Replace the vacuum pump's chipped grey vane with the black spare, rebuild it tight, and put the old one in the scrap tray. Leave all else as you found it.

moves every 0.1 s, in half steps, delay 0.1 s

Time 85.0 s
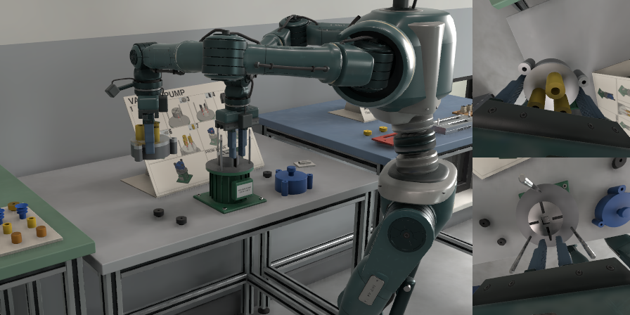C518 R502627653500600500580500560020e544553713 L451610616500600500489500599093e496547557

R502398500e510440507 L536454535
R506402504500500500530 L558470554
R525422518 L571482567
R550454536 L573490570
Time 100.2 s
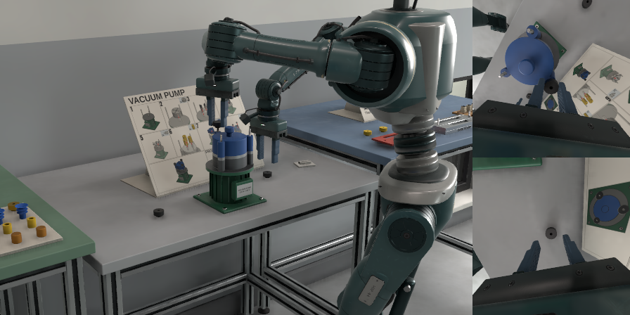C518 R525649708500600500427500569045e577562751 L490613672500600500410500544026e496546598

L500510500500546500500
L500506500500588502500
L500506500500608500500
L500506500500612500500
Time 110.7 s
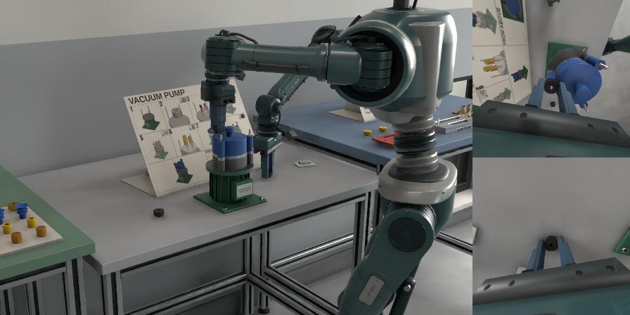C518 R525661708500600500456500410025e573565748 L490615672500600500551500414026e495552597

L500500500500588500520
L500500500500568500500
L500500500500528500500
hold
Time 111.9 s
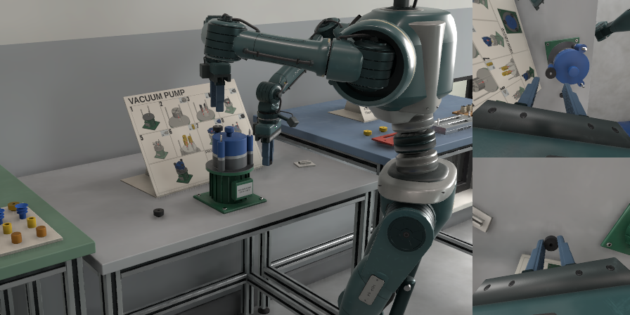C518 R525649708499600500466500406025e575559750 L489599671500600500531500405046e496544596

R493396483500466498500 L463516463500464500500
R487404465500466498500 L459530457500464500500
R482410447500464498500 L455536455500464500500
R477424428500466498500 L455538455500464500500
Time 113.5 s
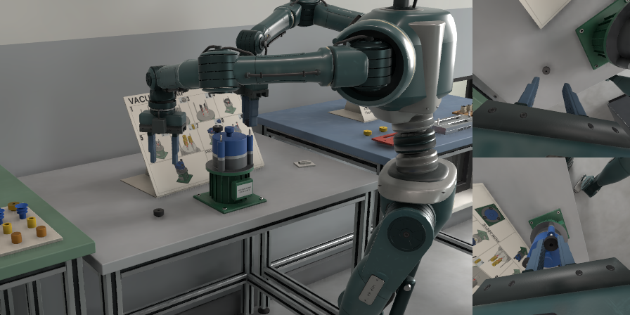C518 R510609662500600500548500412025e551538723 L456629637500600500599500486046e493557574

L485558483500464502500
L489562489500464502500
L493564491500464500500
L496558496500470500500
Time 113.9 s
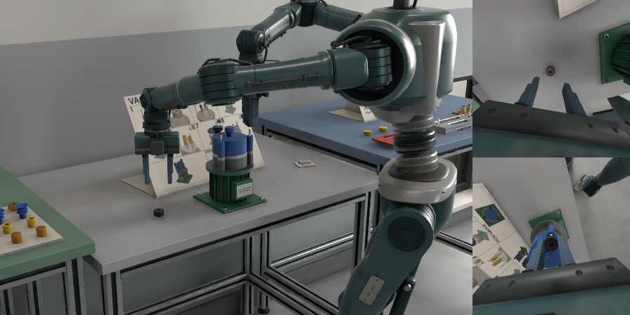C518 R510609662499600500548500412025e551538724 L452642634500600500599500513046e494563574

L498544498500478502500
L500524500500488502500
L500508500500496500500
hold
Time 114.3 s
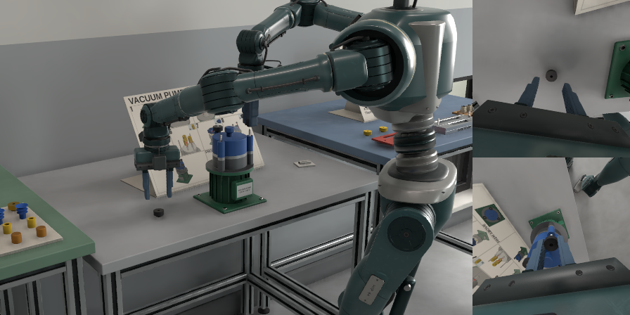C518 R510609662499600500548500412025e551538724 L452650633500600500596500527046e494569576

hold
R498510500500492498500
R498518500500484498500
R500522500
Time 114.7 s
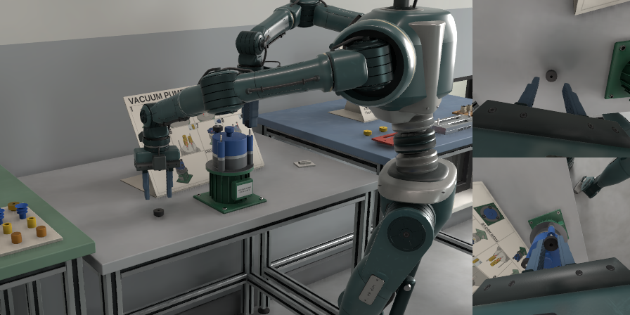C518 R510610662500600500551500414025e551539723 L452650633500600500596500527046e494569577

R500520500
R500518500
R500516500500508500500
R500510500500546502500
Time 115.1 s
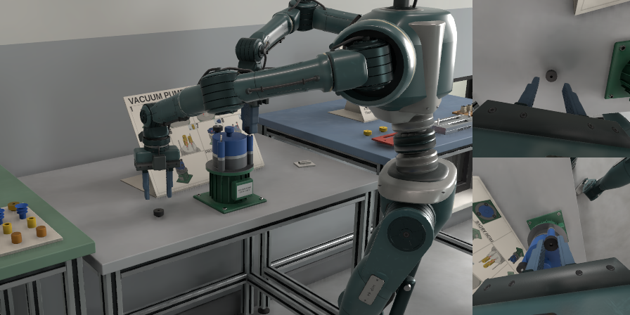C518 R510614662500600500553500415025e550541723 L452650633500600500596500527046e494569577

R498506500500586502500
R498506500500606500500e500488496
R498506500500612500500
R498506500500614502500 L500500500
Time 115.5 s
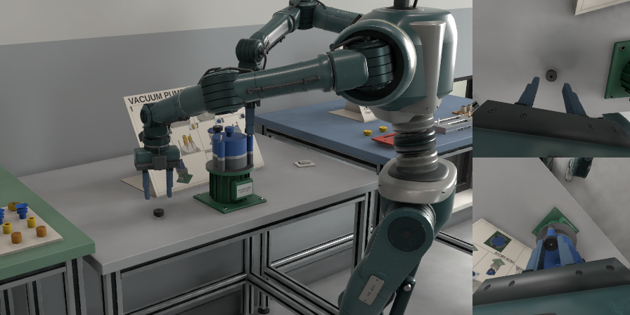C518 R510614662500600500494500400025e550540723 L452650633500600500596500527046e494569577

R498506500500604502500
R498506500500568500500
hold
hold
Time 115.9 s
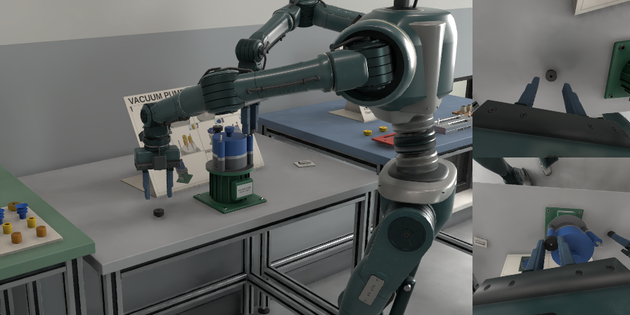C518 R510614662500600500439500421025e550538722 L452649633500600500596500527046e494569577

hold
R498506500500502500511
hold
hold
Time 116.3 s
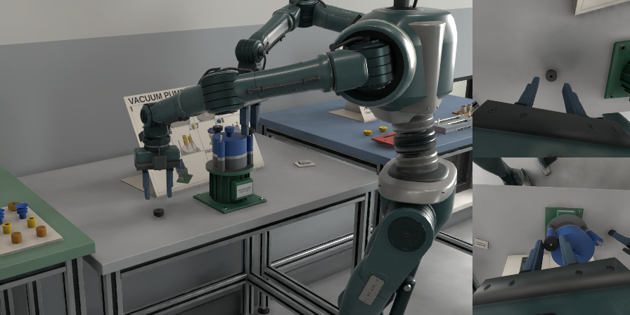C518 R510615662501600500438500422035e550539722 L452650633500600500596500527046e494569577

hold
R498498506 L500500500500476500500
R491496519 L500502500500432500500
R488494529 L500502502500402500500
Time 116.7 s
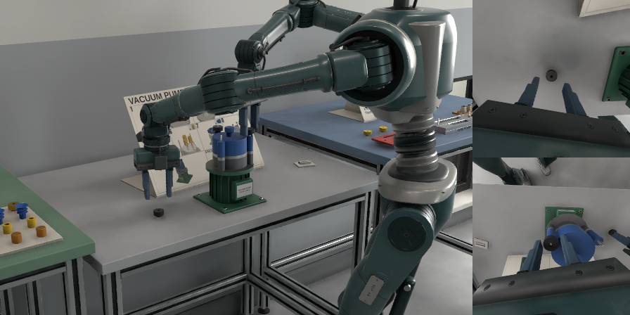C518 R510615663500600500438500422036e550539722 L452650633500600500592500540046e494569577

R494496530 L500502502500392502500
R504498528 L500506500500408502500e500496502
R518500531 L500518498500438500500
R528500526e520488524 L500524500500460500500
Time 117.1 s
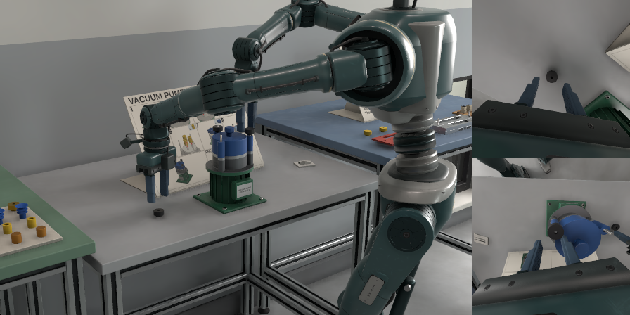C518 R508614669500600499438500422037e552539726 L452651633500600500545500590046e494569577

R531500514 L502528500500468500500
R528500498 L500530500500470502500
R529500486 L500530498500470502500
R528500478500498500500 L500528500500472500500
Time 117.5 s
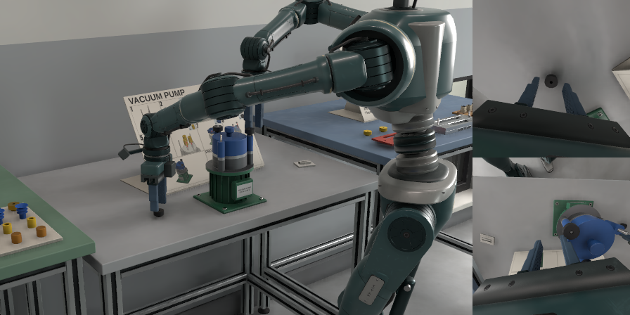C518 R514614672500600500437500422035e556537730 L452657634500600500522500598046e495572579

R526500472 L500526498500474500500
R520500471 L500520500500480500460
R512500469 L500508500500490500460
R496500468 L500502500502498500460
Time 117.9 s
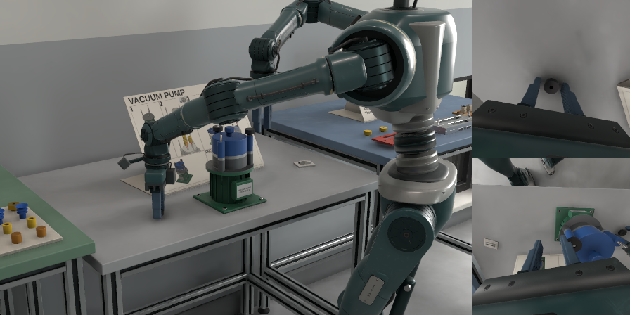C518 R519614668500600501438501422035e555536729 L452662634500600499505500600036e496575581

R483500465
R474500470
R471500484
R470500500
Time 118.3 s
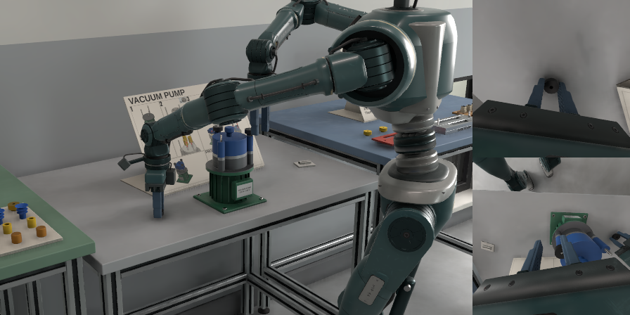C518 R517614661501600500438501421036e552537724 L452662634500600500504500600026e496575581

R469500514
R470500522
R472500524
R478500526
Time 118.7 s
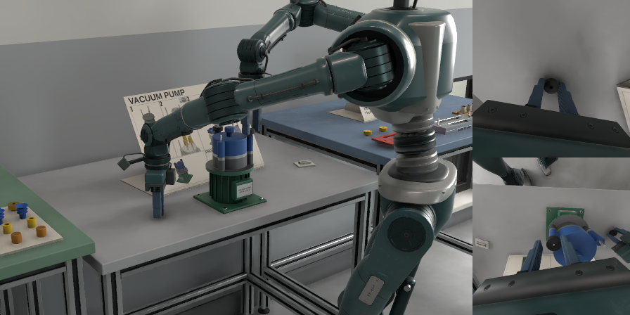C518 R510614663500600500438500421037e551538723 L452662633500600500505500600026e496575581

R488500529
R502502530
R518502531
R528502524
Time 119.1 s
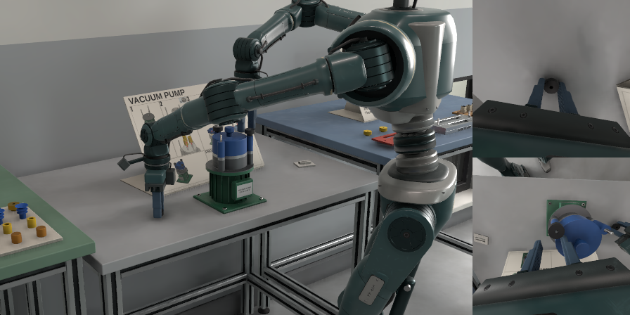C518 R508614669499600500438500422036e552539726 L452662634500600500505500600026e496575581

R529500512
R528500498e508490507
R529500486e502488498
R528500476
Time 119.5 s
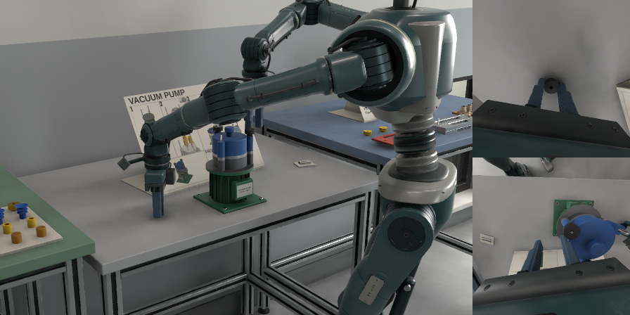C518 R514614672499600501438500422036e556537730 L452662634500600500505500600026e496575581

R526500472
R518500473
R510500469
R498500466
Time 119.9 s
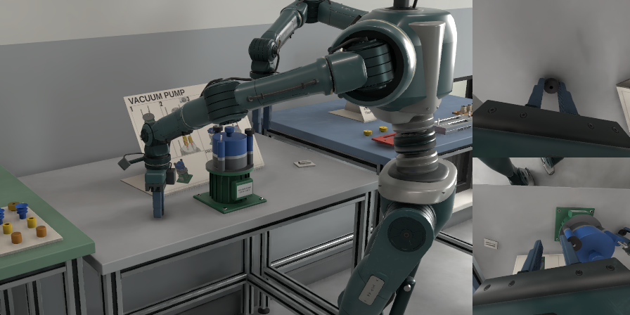C518 R519615668500600501438501422035e555536729 L452662634500600500505500600026e496575581

R485500463
R474500470
R471500484
R470500500
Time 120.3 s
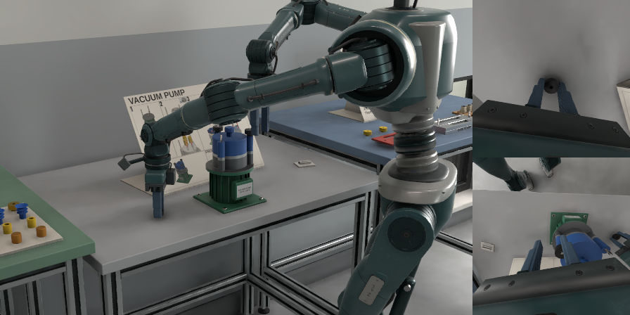C518 R517615661501600500438501421036e552537724 L452662633500600500505500600026e496575581

R469500514
R470500522
R472500524
R478500526
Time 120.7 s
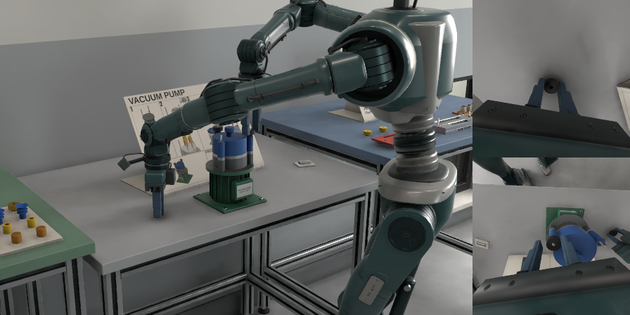C518 R510615663500600500438500421036e551538723 L452662633500600500505500600026e496575581

R488500527
R502500530
R518502531
R528502524
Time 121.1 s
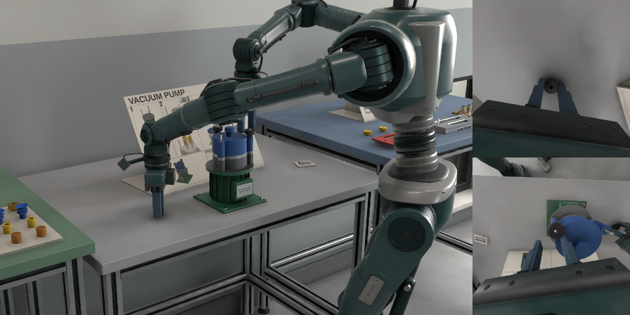C518 R509615669500600500438500422036e552539726 L452662634500600500505500600026e496575581

R529500512
R528500498
R529500486
R530500478e498488494
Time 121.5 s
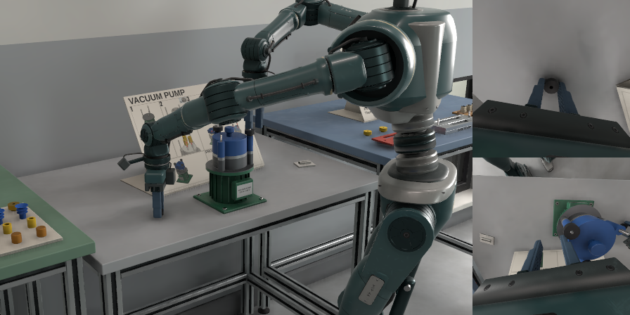C518 R514615672499600500438500422036e556538730 L452662634500600500505500600026e496575581

R528500474
R522500474
R514500471
R500500466
